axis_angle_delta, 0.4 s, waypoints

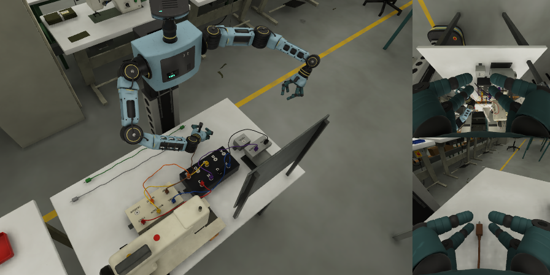R 292 46 69, -43 75 -50, 87 50 -1, 20, tips 19 -19 109, 19 18 108, -19 21 131, -19 -21 131. L 480 488 254, 0 -50 -87, 100 -1 1, 24, tips 19 20 109, 19 -20 109, -19 -21 131, -19 21 131. Base. Camera 954 -541 1306, -41 38 -83, 61 79 6

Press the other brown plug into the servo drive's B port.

right position: -0.1 0.2 -1.5; rotation: -0.50 -0.78 -0.38 0.5; gripper: 2.1; thumb: 0.0 0.0 0.0; index: 0.0 0.0 0.1; middle: 0.0 0.0 0.0; ring: 0.0 0.0 0.0
left position: 0.0 0.0 0.0; rotation: 0.83 0.51 -0.22 0.1; gripper: 2.3; index: 0.0 0.0 0.0; middle: 0.0 0.0 -0.1; ring: 0.0 0.0 0.0
base: 0.0 0.0 0.0
